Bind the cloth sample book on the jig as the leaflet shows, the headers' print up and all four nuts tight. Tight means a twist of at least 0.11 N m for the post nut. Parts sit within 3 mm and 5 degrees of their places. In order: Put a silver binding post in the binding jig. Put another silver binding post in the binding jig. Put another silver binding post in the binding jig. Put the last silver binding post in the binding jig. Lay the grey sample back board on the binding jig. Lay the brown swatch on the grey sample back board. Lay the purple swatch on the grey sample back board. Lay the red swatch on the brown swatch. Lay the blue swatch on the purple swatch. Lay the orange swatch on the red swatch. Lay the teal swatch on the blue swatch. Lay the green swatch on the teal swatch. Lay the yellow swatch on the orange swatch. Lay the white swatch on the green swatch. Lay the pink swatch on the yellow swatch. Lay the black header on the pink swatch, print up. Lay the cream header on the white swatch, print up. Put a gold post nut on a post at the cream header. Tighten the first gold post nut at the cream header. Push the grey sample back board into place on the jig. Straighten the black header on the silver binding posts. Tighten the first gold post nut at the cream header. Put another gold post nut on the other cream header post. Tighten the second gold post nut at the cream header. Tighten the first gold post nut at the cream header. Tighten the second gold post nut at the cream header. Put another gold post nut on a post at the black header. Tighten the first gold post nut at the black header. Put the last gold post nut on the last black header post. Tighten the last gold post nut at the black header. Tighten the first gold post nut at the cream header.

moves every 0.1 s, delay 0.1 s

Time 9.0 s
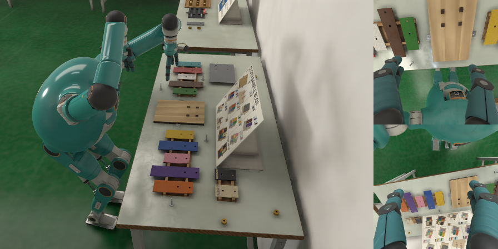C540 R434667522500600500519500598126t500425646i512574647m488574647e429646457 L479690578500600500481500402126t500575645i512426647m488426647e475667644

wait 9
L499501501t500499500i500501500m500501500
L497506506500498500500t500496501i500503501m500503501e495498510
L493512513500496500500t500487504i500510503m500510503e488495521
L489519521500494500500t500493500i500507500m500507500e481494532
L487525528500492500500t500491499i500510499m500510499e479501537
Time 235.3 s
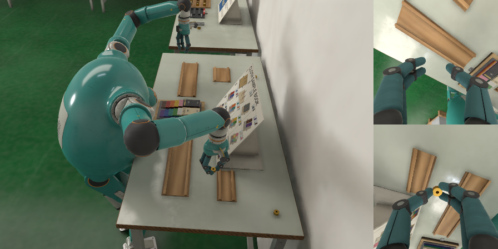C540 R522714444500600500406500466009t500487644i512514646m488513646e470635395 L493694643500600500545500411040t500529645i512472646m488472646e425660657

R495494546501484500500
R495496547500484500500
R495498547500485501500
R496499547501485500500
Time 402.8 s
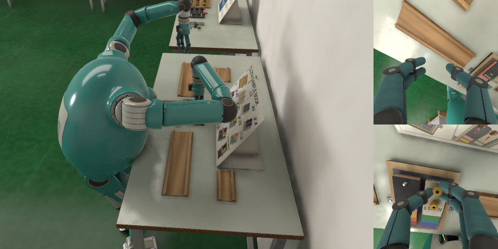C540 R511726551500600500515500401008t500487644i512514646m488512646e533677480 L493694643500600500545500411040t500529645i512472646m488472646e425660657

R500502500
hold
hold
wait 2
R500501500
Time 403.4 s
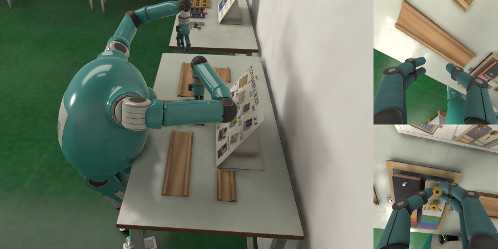C540 R511726551500600500515500401008t500487644i512514646m488512645e533677480 L493694643500600500545500411040t500529645i512472646m488472646e425660657

R500500501
R500499501
R500498500
R499499500
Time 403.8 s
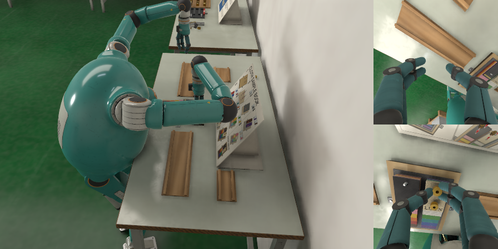C540 R511725551499600500515500401008t500487644i512514646m488512646e533677480 L493694643500600500545500411040t500529645i512472646m488472646e425660657

hold
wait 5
R500500499t500507497i500492497
hold
R500500499
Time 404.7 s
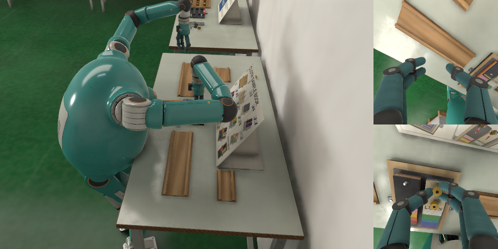C540 R510725551500600500515500401008t500487644i512514646m488512646e533677480 L493694643500600500545500411040t500529645i512472646m488472646e425660657

hold
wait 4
R500501500
hold
R499502500
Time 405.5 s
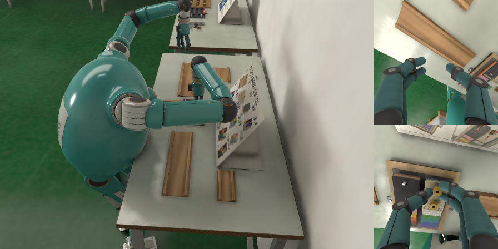C540 R510725550500600500515500401008t500487644i512514646m488512646e533677480 L493694643500600500545500411040t500529645i512472646m488472646e425660657

hold
R500501500
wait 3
R500501500
hold
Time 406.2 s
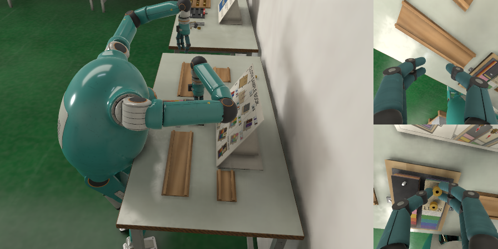C540 R510726550500600500515500401008t500487644i512514646m488512646e533677480 L493694643500600500545500411040t500529645i512472646m488472646e425660657

R501501500
R501501500
hold
hold
hold
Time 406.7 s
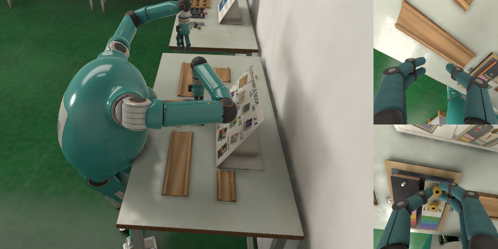C540 R510726550500600500515500401008t500487644i512513646m488512646e533677480 L493694643500600500545500411040t500529645i512472646m488472646e425660657

R501500500500511500500
R501501500500523500500
R501501500500535500500
R502500499500545500500
